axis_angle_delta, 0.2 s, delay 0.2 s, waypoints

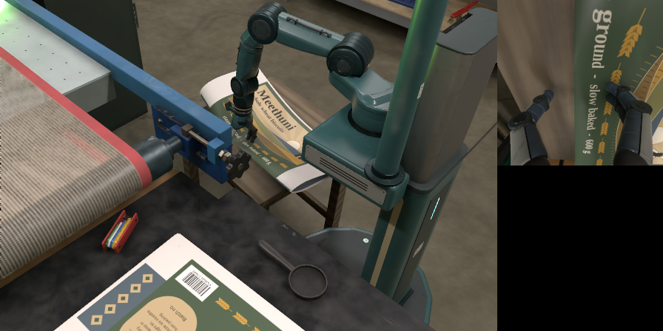R 490 58 629, 1 7 -100, -12 -99 -7, 71, tips 0 -44 122, 10 41 123, -10 43 123. Camera -382 937 1701, 50 -53 -69, -72 -69 1

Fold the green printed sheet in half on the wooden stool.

position: 0.1 0.3 0.7; rotation: 0.97 0.18 -0.13 0.7; gripper: 6.7; thumb: 0.0 0.0 0.0; index: 0.0 -0.4 0.1; middle: 0.0 -0.2 0.1
